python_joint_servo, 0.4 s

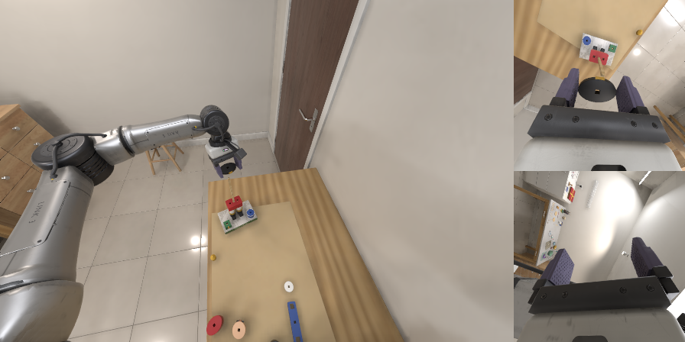R joints 139 6 9 102 143 -54 102, -157 -241 988, -85 49 -20, -41 -35 84, 94. L joints 89 53 -89 94 -74 88 -82, 531 282 375, -15 -24 -96, -84 54 0, 61. Torso joints 487. Base. Head 25 51. Camera 229 33 831, 57 27 -78, 43 -90 0
right.servo_j([2.425, 0.112, 0.153, 1.786, 2.503, -0.940, 1.781])
right.gripper.move(0.094)
left.servo_j([1.551, 0.920, -1.554, 1.638, -1.298, 1.531, -1.426])
left.gripper.move(0.061)
torso.move(0.487)
base.move(0.000, 0.000, 0.000)
head.move(0.441, 0.891)

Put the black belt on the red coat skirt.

right.servo_j([2.425, 0.112, 0.153, 1.787, 2.503, -0.939, 1.782])
left.servo_j([1.527, 0.916, -1.560, 1.600, -1.319, 1.548, -1.559])
left.gripper.move(0.056)
